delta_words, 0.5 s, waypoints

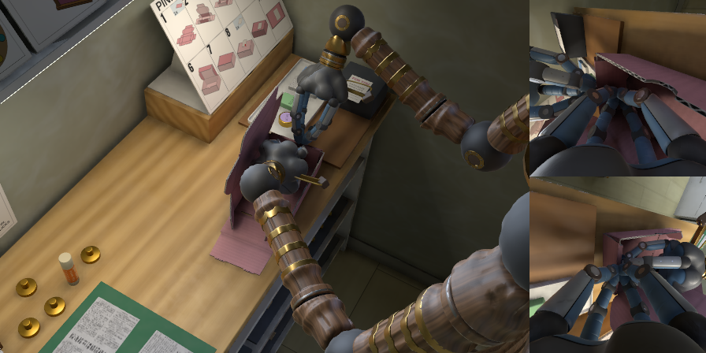R 135 1100 1054, -29 83 -47, -84 -46 -30, 0, tips 0 -8 179, 9 1 179, 2 11 181, -8 2 180. L 104 1142 1022, 28 57 78, 54 58 -61, 0, tips 0 8 179, 10 0 180, -1 -8 180, -11 1 180. Base. Camera 1983, 3 77 64, 100 -4 0

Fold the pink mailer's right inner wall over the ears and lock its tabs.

R left 1 down 7 near 5 tipaway 0t500524484i467499475m498462472r536498473 L right 2 down 6 near 2 tipnear 1 ccw 2 tipright 4 open 1t500475483i462500472m501535473r534499474 B500500500
